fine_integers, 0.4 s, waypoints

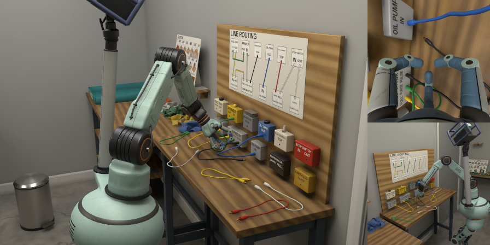R 486 294 66, 57 -32 -76, -66 37 -65, 25, tips 0 -21 133, 18 10 133, -17 10 133. Base. Camera -280 -1251 714, 32 90 -29, 94 -35 -2
48579,29355,6572,-13417,22938,-8556,2462,0,-2050,13267,1790,1019,13257,-1718,988,13271,0,0,0

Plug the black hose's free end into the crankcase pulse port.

52929,24930,3392,-13174,23024,-8677,2490,0,-2053,13269,1815,1024,13271,-1743,994,13285,2,2,-1
